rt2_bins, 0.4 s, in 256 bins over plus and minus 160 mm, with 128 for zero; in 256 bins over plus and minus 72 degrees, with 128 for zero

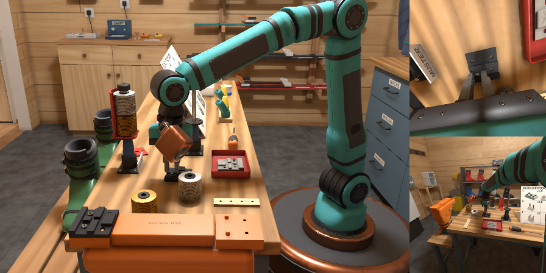R 520 -464 834, 0 0 -100, -28 96 0, 17. Camera 1338 -55 1292, -87 -33 -37, -36 93 1

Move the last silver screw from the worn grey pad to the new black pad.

0 77 178 147 128 128 133 216
